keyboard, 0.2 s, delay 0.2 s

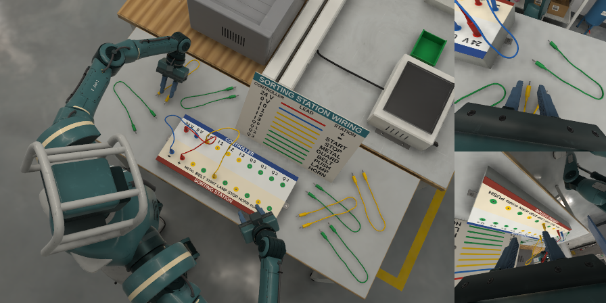R 82 1324 188, -24 77 59, -92 0 -38, 50. L -222 1455 670, -30 74 -60, -89 0 45, 31. Base. Camera 1511, 1 96 28, 100 -1 0

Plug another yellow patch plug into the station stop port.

L> f15
